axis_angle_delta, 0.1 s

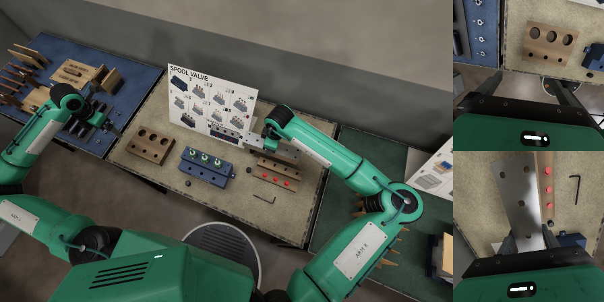R 582 -124 159, 1 0 -100, -100 9 -1, 54. L 434 519 231, 0 0 -100, -10 -100 0, 110. Base. Camera 209 -113 942, 36 18 -92, 31 -95 -7

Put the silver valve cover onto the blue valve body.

right position: -3.3 4.4 1.9; rotation: 0.24 0.63 0.74 0.3; gripper: 4.4
left position: 0.0 0.0 0.0
base: 0.0 0.0 0.0
